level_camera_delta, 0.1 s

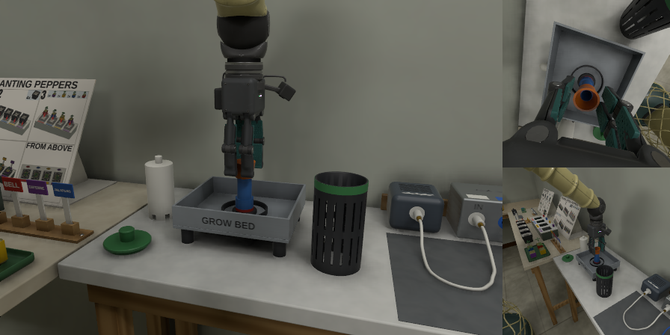R -12 168 638, 0 100 0, -28 0 -96, 50. Camera 1099, 0 27 96, 100 0 0

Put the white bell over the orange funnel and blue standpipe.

R500494500
